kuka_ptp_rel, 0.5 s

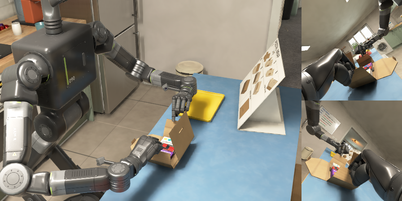R joints 24 43 -38 95 137 -49 -91, 416 -80 82, 14 77 -62, 11 61 79, 0, tips 21 44 81, 17 48 124, 6 43 74, -10 40 66, -22 38 60. L joints 21 38 -23 89 128 -66 -85, 422 122 86, 8 -78 -62, -7 62 -78, 0, tips 21 -44 80, 17 -47 124, 6 -44 74, -10 -40 66, -22 -38 59. Torso joints 323. Base. Camera 834 -1014 869, -36 79 -50, 92 39 -3

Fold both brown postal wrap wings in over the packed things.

R: PTP_REL {A1 0.44, A2 -1.75, A3 -1.18, A4 -0.34, A5 -1.67, A6 1.26, A7 0.35}
R: GRIP(0.1)
R: SET_index({index_x 0.5, index_y 0.1, index_z 0.5})
L: PTP_REL {A1 0.29, A2 0.32, A3 0.26, A4 0.41, A5 0.09, A6 -0.04, A7 0.72}
